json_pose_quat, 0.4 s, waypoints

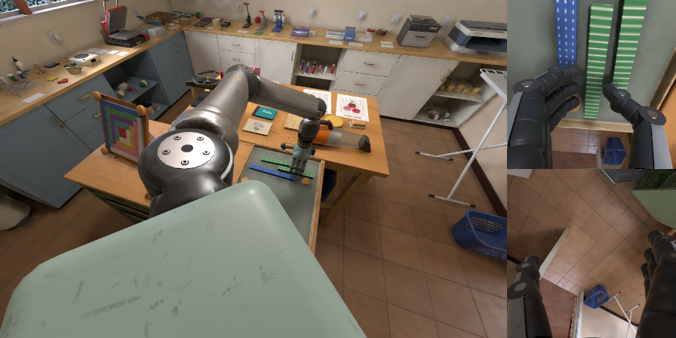R 390 -358 443, 0 0 -100, 0 100 0, 126, tips 0 -75 145, 23 74 147, 0 74 147, -23 74 147. L 512 456 58, -2 -2 -100, 70 71 -3, 28, tips 0 23 145, 23 -22 147, 0 -22 147, -23 -22 146. Base. Head 64 52. Camera 85 68 728, 27 55 -79, 90 -44 0
{"right": {"position": [0.390, -0.358, 0.443], "rotation": [0.001, 0.000, -1.000, 0.000], "gripper": 0.126, "thumb": [0.000, -0.075, 0.145], "index": [0.023, 0.074, 0.147], "middle": [0.000, 0.074, 0.147], "ring": [-0.023, 0.074, 0.147]}, "left": {"position": [0.512, 0.456, 0.058], "rotation": [0.005, -0.380, -0.925, 0.014], "gripper": 0.028, "thumb": [0.000, 0.023, 0.145], "index": [0.023, -0.022, 0.147], "middle": [0.000, -0.022, 0.147], "ring": [-0.023, -0.022, 0.146]}, "base": [0.000, 0.000, 0.000], "head": [1.113, 0.906]}

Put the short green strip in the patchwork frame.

{"left": {"position": [0.518, 0.453, 0.018], "rotation": [0.007, -0.376, -0.926, 0.016], "index": [0.023, -0.023, 0.147], "ring": [-0.023, -0.021, 0.146]}, "head": [1.112, 0.906]}
